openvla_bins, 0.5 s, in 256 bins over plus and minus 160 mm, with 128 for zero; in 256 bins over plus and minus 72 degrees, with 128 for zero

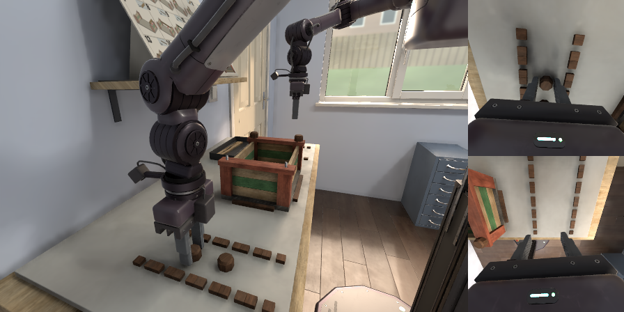R 240 -163 850, 3 94 34, 29 -34 90, 60. L -76 171 398, 3 94 34, 37 -33 87, 31. Camera 323, -3 -94 -34

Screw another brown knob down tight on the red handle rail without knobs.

128 128 128 128 128 128 139 127 121 126 128 128 128 0
